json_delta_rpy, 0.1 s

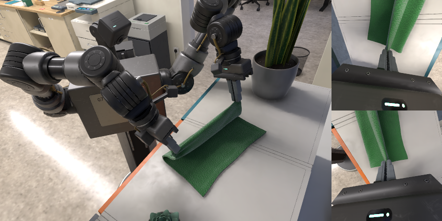R 492 159 1233, 4 41 -91, 83 49 26, 3. L 341 391 1232, 25 15 -96, -81 -51 -29, 4. Camera 883 126 1692, -76 5 -64, 16 98 -11

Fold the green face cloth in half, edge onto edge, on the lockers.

{"right": {"position": {"x": 11.6, "y": 6.2, "z": -12.8}, "rotation": {"roll": -0.1, "pitch": -1.6, "yaw": -0.3}, "grip": 0.00}, "left": {"position": {"x": 11.1, "y": 5.7, "z": -13.0}, "rotation": {"roll": 1.4, "pitch": -0.7, "yaw": -0.6}, "grip": 0.00}}
